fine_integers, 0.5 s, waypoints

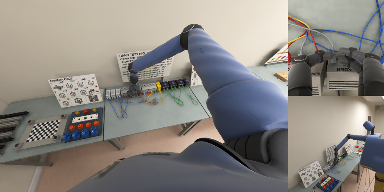R 779 -54 58, 0 5 -100, 0 100 5, 12, tips 0 -18 158, 15 16 160, -15 16 160. Base. Head -12 52. Camera 132 -20 880, 60 -13 -79, -21 -98 0
77903,-5405,5774,-12,31404,826,1157,0,-1800,15837,1517,1588,15956,-1517,1627,16001,0,0,0,-2085,9072

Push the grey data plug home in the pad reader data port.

77984,-5599,4650,-12,31409,830,1138,0,-1803,15848,1517,1619,15973,-1517,1609,16006,-1,-1,-2,-2079,9071
